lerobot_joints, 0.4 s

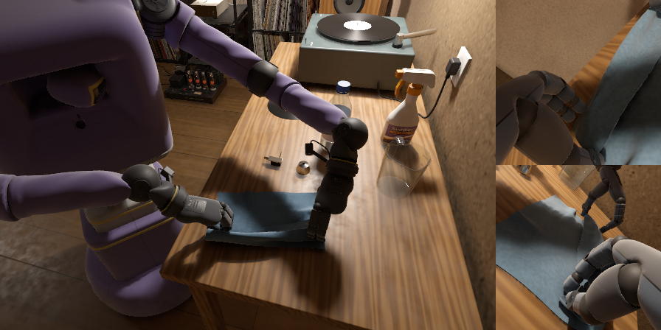R joints 78 -6 -97 70 -139 38 -140, 512 192 15, 10 14 -99, 56 81 17, 0, tips 17 37 104, 26 48 106, 7 48 106. L joints 52 43 -28 59 91 -65 -63, 625 384 30, 12 -15 -98, -61 77 -19, 48, tips 17 -9 106, 26 -72 107, 7 -72 107. Torso joints 255. Camera 883 89 566, -65 33 -69, 48 87 -4
{"right_j1.pos": 78.0, "right_j2.pos": -6.0, "right_j3.pos": -96.5, "right_j4.pos": 70.2, "right_j5.pos": -138.6, "right_j6.pos": 38.4, "right_j7.pos": -139.6, "right_grip.pos": 0, "right_thumb_x.pos": 17.4, "right_thumb_y.pos": 36.7, "right_thumb_z.pos": 103.6, "right_index_x.pos": 26.3, "right_index_y.pos": 48.1, "right_index_z.pos": 106.2, "right_middle_x.pos": 7.2, "right_middle_y.pos": 48.1, "right_middle_z.pos": 106.2, "left_j1.pos": 52.5, "left_j2.pos": 42.9, "left_j3.pos": -28.3, "left_j4.pos": 59.0, "left_j5.pos": 91.1, "left_j6.pos": -65.2, "left_j7.pos": -63.4, "left_grip.pos": 58, "left_thumb_x.pos": 17.2, "left_thumb_y.pos": -8.5, "left_thumb_z.pos": 105.6, "left_index_x.pos": 26.3, "left_index_y.pos": -72.3, "left_index_z.pos": 106.6, "left_middle_x.pos": 7.2, "left_middle_y.pos": -72.3, "left_middle_z.pos": 106.6, "t1.pos": 255.5}

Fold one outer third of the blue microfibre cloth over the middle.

{"right_j1.pos": 77.7, "right_j2.pos": -6.0, "right_j3.pos": -96.7, "right_j4.pos": 69.9, "right_j5.pos": -138.6, "right_j6.pos": 38.3, "right_j7.pos": -139.6, "right_grip.pos": 2, "right_thumb_x.pos": 17.0, "right_thumb_y.pos": 31.3, "right_thumb_z.pos": 104.8, "right_index_x.pos": 26.3, "right_index_y.pos": 47.6, "right_index_z.pos": 106.3, "right_middle_x.pos": 7.2, "right_middle_y.pos": 48.3, "right_middle_z.pos": 106.0, "left_j1.pos": 54.5, "left_j2.pos": 45.7, "left_j3.pos": -29.4, "left_j4.pos": 63.6, "left_j5.pos": 89.2, "left_j6.pos": -68.8, "left_j7.pos": -58.3, "left_grip.pos": 58, "left_thumb_x.pos": 17.2, "left_thumb_y.pos": -8.2, "left_thumb_z.pos": 105.6, "left_index_x.pos": 26.3, "left_index_y.pos": -72.5, "left_index_z.pos": 106.6, "left_middle_x.pos": 7.2, "left_middle_y.pos": -72.5, "left_middle_z.pos": 106.6, "t1.pos": 255.3}
